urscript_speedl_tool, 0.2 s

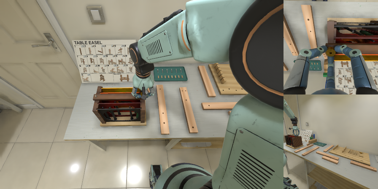R 6 509 336, 0 100 1, -88 0 48, 24, tips 0 -20 147, 18 10 147, -18 10 147. Base. Camera 742, 0 84 55, 100 0 0

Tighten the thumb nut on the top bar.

speedl(in_tool([0.000, 0.000, 0.000, 0.00, 0.00, 0.00]), a=5)
rq_move(242)
set_thumb([0.000, 0.020, -0.007])
set_index([-0.024, -0.015, -0.013])
set_middle([0.026, -0.013, -0.012])
set_base([0.000, 0.000, 0.00])
